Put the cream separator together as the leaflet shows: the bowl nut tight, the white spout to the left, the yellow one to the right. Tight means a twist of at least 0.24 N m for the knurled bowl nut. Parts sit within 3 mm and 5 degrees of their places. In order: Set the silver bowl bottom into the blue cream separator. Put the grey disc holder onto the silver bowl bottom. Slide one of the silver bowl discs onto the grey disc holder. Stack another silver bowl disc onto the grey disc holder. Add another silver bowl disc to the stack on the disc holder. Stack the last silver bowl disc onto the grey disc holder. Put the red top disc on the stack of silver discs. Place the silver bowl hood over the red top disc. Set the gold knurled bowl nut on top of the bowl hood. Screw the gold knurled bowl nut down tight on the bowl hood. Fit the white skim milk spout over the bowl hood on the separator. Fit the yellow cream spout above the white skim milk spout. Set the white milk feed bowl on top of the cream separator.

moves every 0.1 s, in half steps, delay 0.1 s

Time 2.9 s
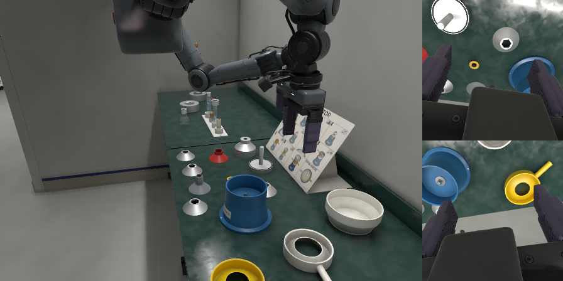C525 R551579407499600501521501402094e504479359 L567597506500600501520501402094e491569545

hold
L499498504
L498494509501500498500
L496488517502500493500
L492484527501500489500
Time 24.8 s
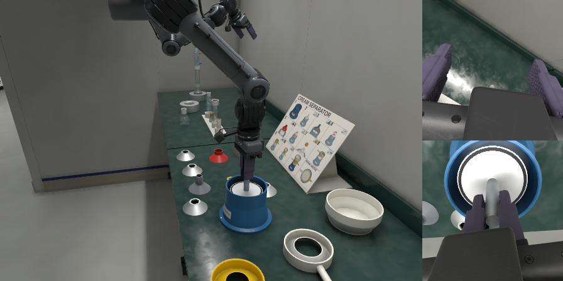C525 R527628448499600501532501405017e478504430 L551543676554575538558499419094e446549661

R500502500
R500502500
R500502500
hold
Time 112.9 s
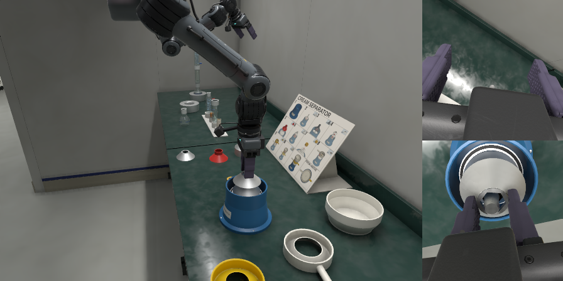C525 R527625448499600501512501401036e474506429 L551543676554575538558499419094e446550661

hold
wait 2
R500502500
R500504500
R500504502
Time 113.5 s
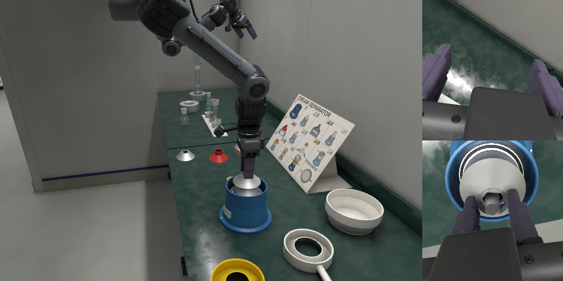C525 R527625448499600501512501401036e474507429 L551543676554575538558499419094e447550661

R500504502
R500504500
R500504500
R500504500
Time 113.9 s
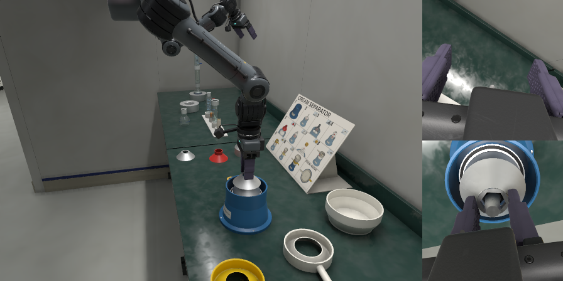C525 R527626448499600501512501401036e474507429 L551543676554575538558499419094e447550661

R500506500
R500506500
R500506500
R500506500
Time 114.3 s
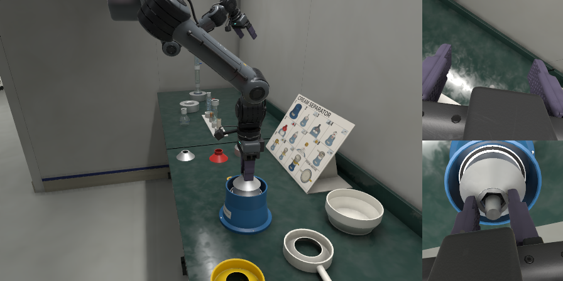C525 R527627448499600501512501401036e474509430 L551543676554575538558499419094e447550661

R500508500
R499510502
R499510502
R500508500
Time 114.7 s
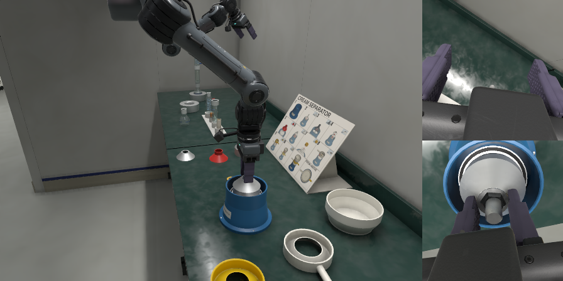C525 R527629448499600501512501401036e474510430 L551543676554575538558499419094e447550661

R500508498
R500508498
R500508500
R502506501
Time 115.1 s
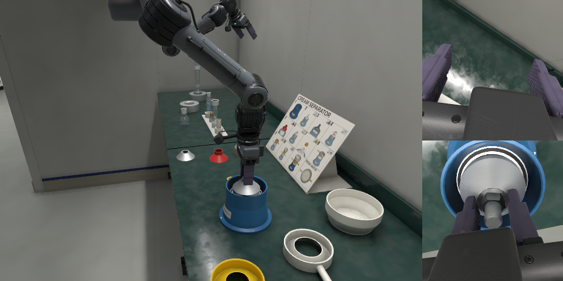C525 R527631448499600501512501401036e474512431 L551543676554575538558499419094e446550661

R502504500
R500504500
R500500500
hold
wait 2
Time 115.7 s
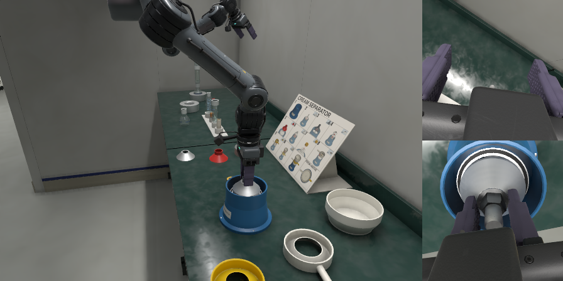C525 R527632448499600501512501401036e474512431 L551543676554575538558499419094e446550661

hold
hold
R500500500500500500507
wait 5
R500490500
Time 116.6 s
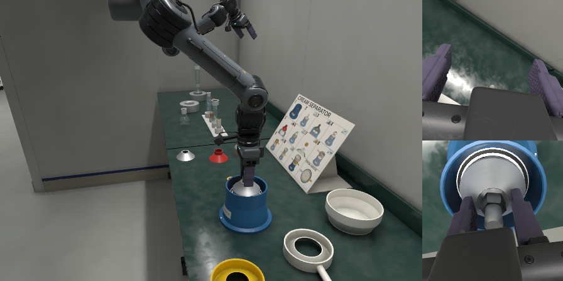C525 R527632448499600501512501401043e474512431 L551543676554575538558499419094e447550661

R498480500
R500464500
R499452502
R493448512500498500500
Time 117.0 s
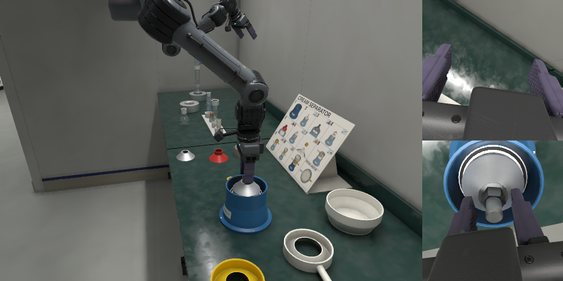C525 R527627448500600501512501401043e473509430 L551543676554575538558499419094e447550661

R485452529
R472472551500496500500
R464494567500492502500
R460504578500492502500
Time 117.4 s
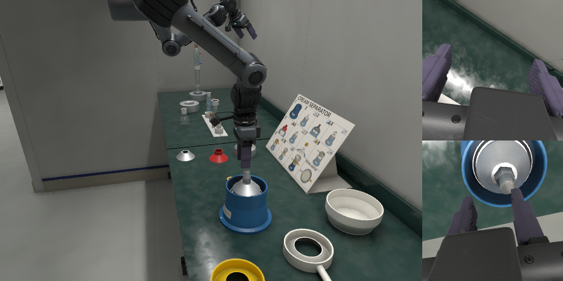C525 R524618455500600500514500401043e473501426 L551543676554575538558499419094e446550661

R461504580500492500500
R460508578500494500500
R462512576500496500500
R460516576500496500500
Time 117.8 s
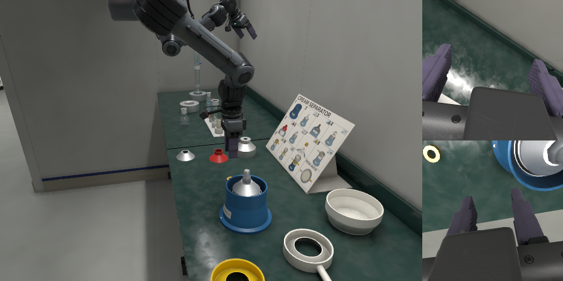C525 R514619474499600500520501402043e472509429 L551543676554575538558499419094e446550661

R457518575500496500500
R459520575502496500500
R461522574
R461522574500498500500
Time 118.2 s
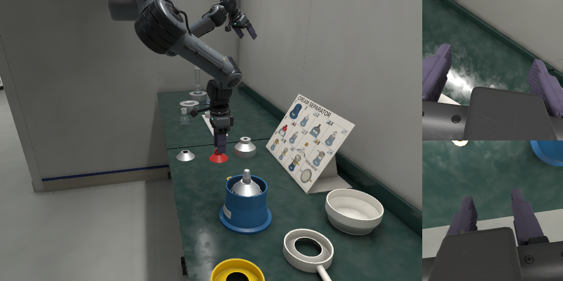C525 R506623489500600501523501403043e471517433 L551543676554575538558499419094e446550661

R461520574500496500500
R461522574500496500500
R461522572
R459522573500498500500
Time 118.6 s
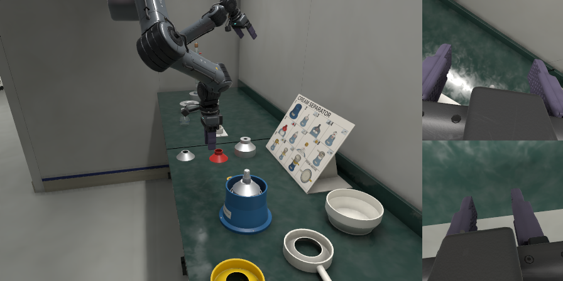C525 R497628505500600501525501403043e469529441 L551543676554575538558499419094e447550661

R458520571500496500500e495546545
R459520573500496500500
R461518574500496500500
R459520575
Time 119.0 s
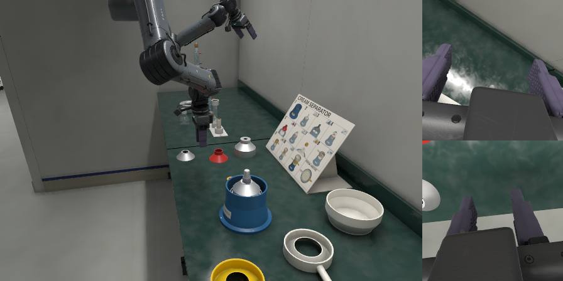C525 R488632522500600501527501404043e467540451 L551543676554575538558499419094e447550661

R461522574500498500500
R461524574500496500500
R461524574e503528553
R461522574500498500500
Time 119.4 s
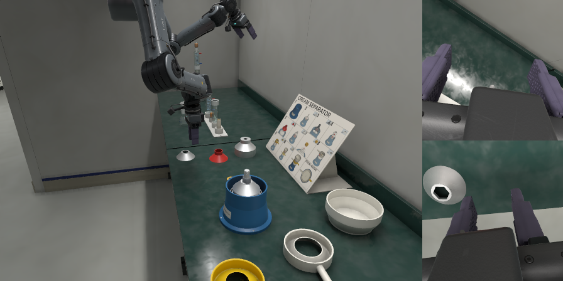C525 R479637538499600500530501404043e464549463 L551543676554575538558499419094e447550661

R463522572500496500500
R465530565
R475536554502498500500
R484544535
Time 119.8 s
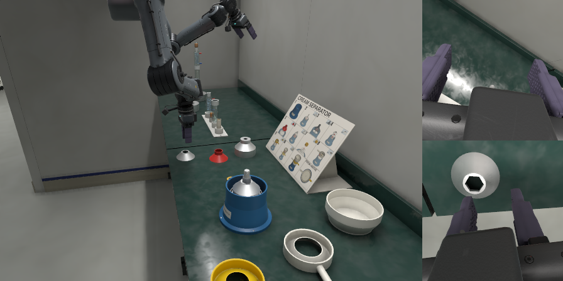C525 R471643554499600500532500405043e465555475 L550543676554575538558499419094e446550661

R492550517
R497548505
R498540500e517502518
R500530500
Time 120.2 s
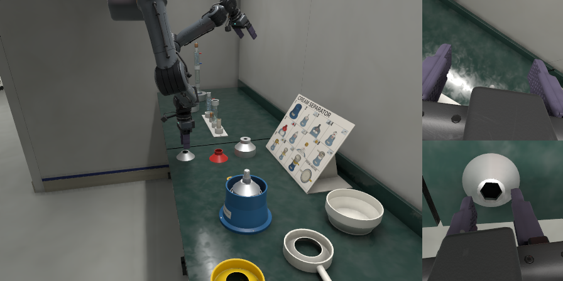C525 R469654559499600501532501405043e469556482 L551543676554575538558499419094e446550661

R502520500
hold
R500502500
hold
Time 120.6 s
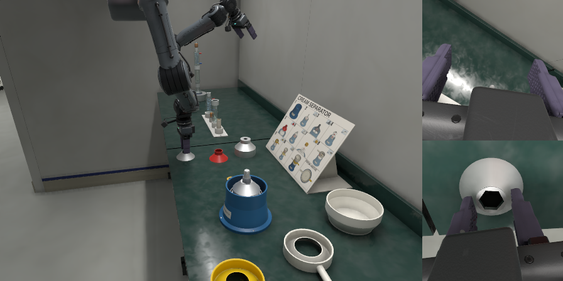C525 R469659559499600501532501405043e471556485 L551543676554575538558499419094e446550661

hold
R500502500
R499506502
R499508502
R499506502
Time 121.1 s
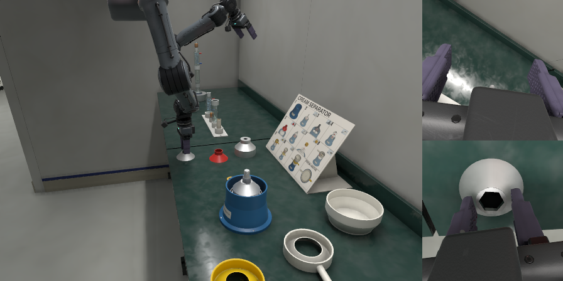C525 R469659559499600501532501405043e471556485 L551543676554575538558499419094e447550661

R500504500
R498504500
hold
hold
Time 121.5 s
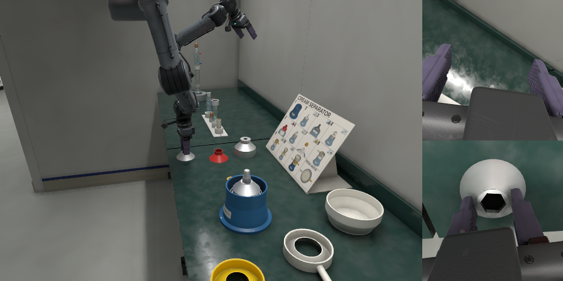C525 R468660560499600501532501405043e471557486 L551543676554575538558499419094e447550661

hold
R500498500
R500498500500500500497
hold
hold
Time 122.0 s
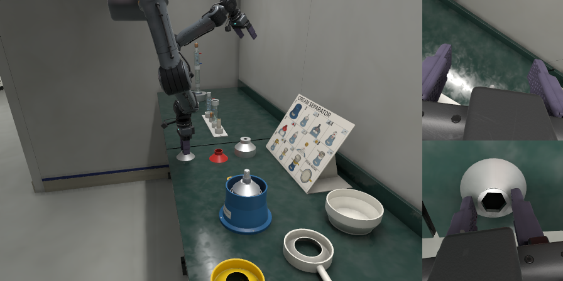C525 R468660560499600501532501405040e470557486 L551543676554575538558499419094e447550661

R500500500500500500497
hold
R500500500500500500497
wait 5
R498498500
R498496500
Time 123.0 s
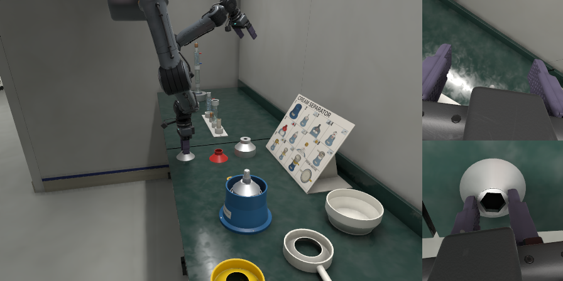C525 R468660560499600501532501405036e471557486 L551543676554575538558499419094e447550661

R500494500
R502490500
R500488500
hold
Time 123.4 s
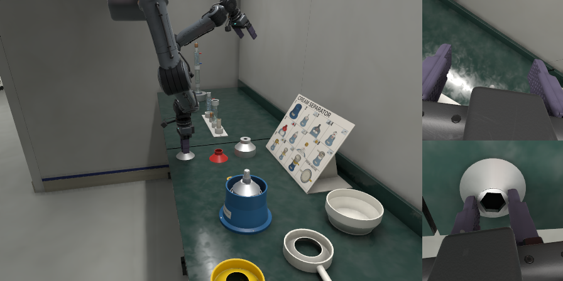C525 R468659560499600501532501405036e470556485 L551543676554575538558499419094e447550661

R500498500
hold
hold
R500494500
R502484500
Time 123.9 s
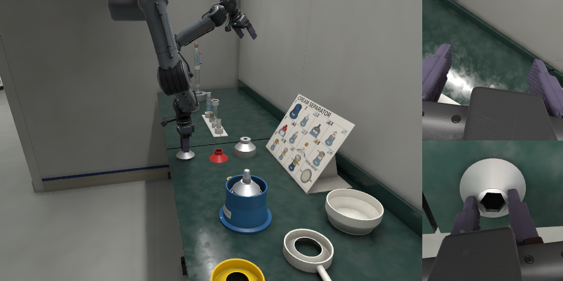C525 R468658560499600501532501405036e470556484 L551543676554575538558499419094e447550661

R502472500
R500462498
R502456493
R510456483
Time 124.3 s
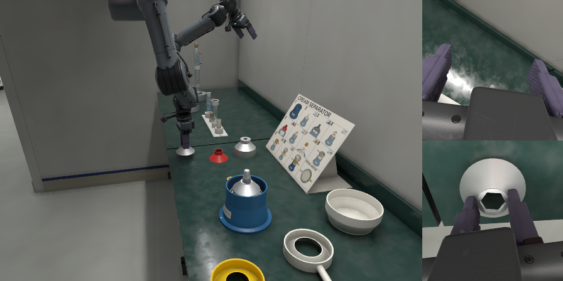C525 R468651559499600501532501405036e468556480 L551543676554575538558499419094e447550661

R518466466498502500500e493490467
R523476453
R528480447500502500500
R525480446500502500500
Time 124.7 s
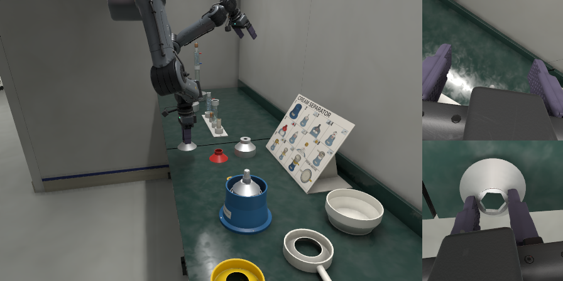C525 R472644553499600501531501405036e467554474 L551543676554575538558499419094e446550661

R528480447500504500500
R528480447
R530480447500502500500
R528480449500502500500e505478464
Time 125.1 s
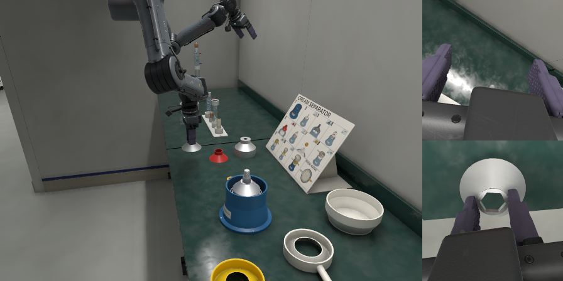C525 R478639541499600501529501404036e465549464 L551543676554575538558499419094e446550661

R529478451500504500500
R530478449
R526478448498502500500
R526478448498502500500
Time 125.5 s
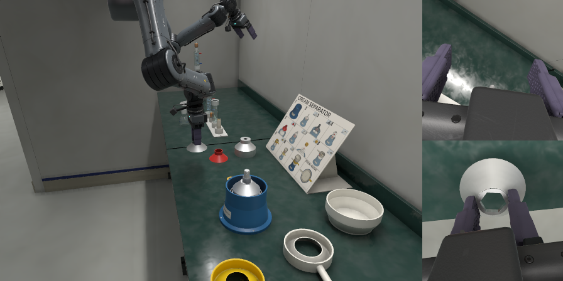C525 R484634529499600501527501404036e466544456 L551543676554575538558499419094e447550661

R526480448500504500500
R527482445e513462462
R528482447500502500500
R528480449500502500500
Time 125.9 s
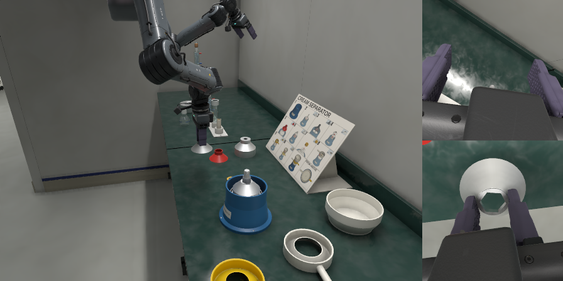C525 R490630517499600501525501403036e468537448 L551543676554575538558499419094e447550661

R528480447500504500500
R529478445
R530478447500502500500
R530478447
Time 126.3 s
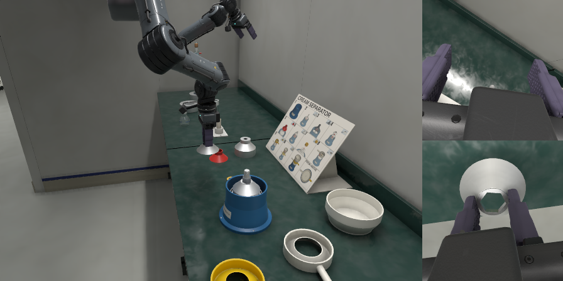C525 R497624504500600501523501403036e470526438 L551543676554575538558499419094e447550661

R530480447500504500500
R526480448
R526478448500502500500
R527478445500502500500
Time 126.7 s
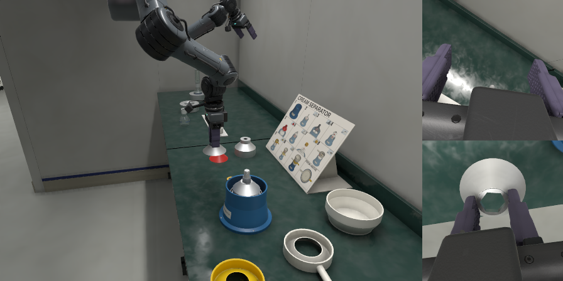C525 R503620494499600501521501402036e470518434 L551543676554575538558499419094e447550661

R527478445500504500500
R528478447
R530478447500502500500
R529480445500504500500
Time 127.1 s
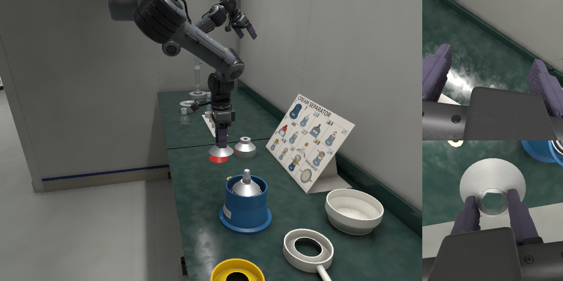C525 R509615482499600501519501402036e471508429 L551543676554575538558499419094e447550661

R530482447
R528486449500502500500
R528490447500504500500
R529494445
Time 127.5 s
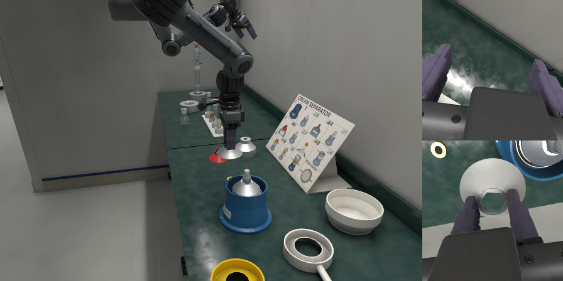C525 R515611470499600501517501401036e472499426 L551543676554575538558499419094e447550661

R529496445500504500500
R529498445
R529500443498504500500
R526504448
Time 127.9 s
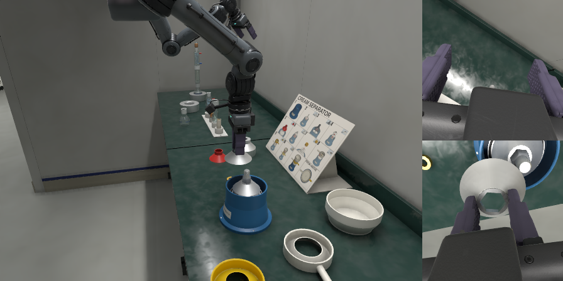C525 R522611457499600501514501401036e473495425 L551543676554575538558499419094e447550661

R519516462500502500500
R512528474
R507538486
R505544495
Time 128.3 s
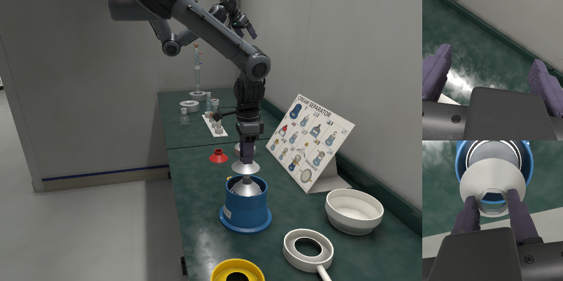C525 R526614448499600501512501401036e473497426 L551543676554575538558499419094e447550661

R502540500
R502532501
R502522500
R500514500
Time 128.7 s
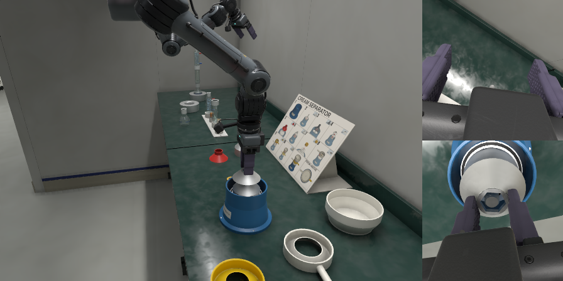C525 R527623448499600501512501401036e473505428 L551543676554575538558499419094e447550661

R500506500
R500502500
hold
hold
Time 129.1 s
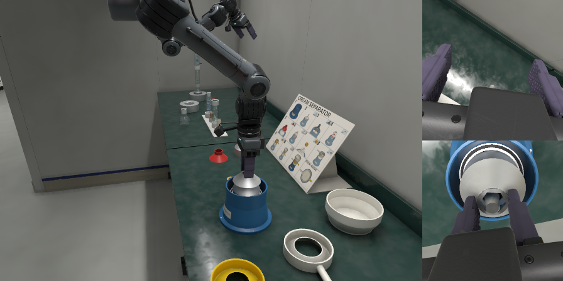C525 R527625448499600501512501401036e473507429 L551543676554575538558499419094e447550661

R500502500
hold
R500504500
R500506500
R500506502
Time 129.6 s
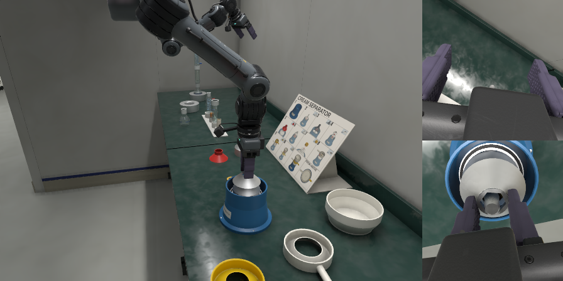C525 R527625448499600501512501401036e473507429 L551543676554575538558499419094e447550661

R500504502
R500504500
R502504500
R502504500
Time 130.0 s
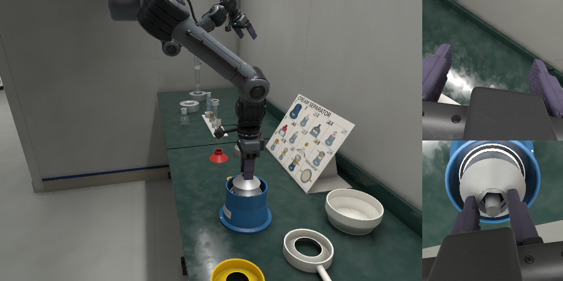C525 R527626448499600501512501401036e473508429 L551543676554575538558499419094e447550661

R500506500
R498508500
R500508500
R500508500
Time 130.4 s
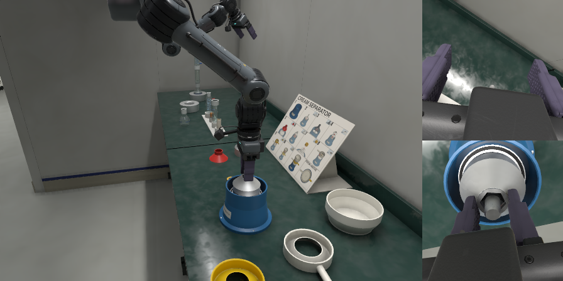C525 R527628448499600501512501401036e473510430 L551543676554575538558499419094e447550661

R500508500
R500508498
R502508500
R502506500
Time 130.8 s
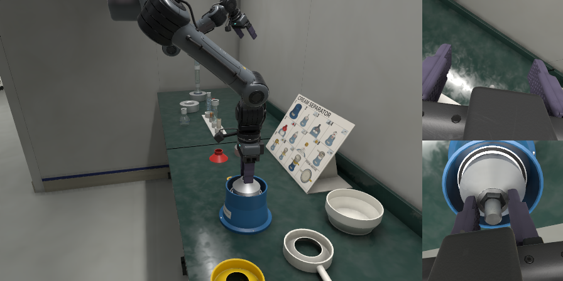C525 R527630448499600501512501401036e473511431 L551543676554575538558499419094e447550661

R500504500
hold
R500500500
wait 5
R500500500500500500515
hold
R498500500
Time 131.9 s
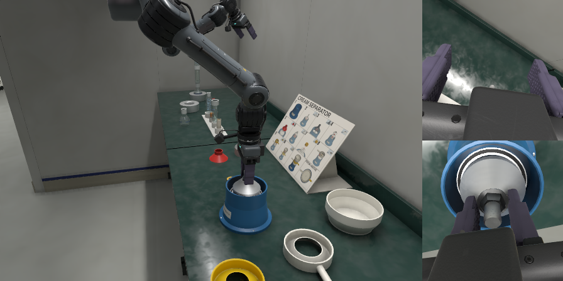C525 R527630448499600501512501401036e473512431 L551543676554575538558499419094e447550661

hold
R500500500
hold
hold
hold
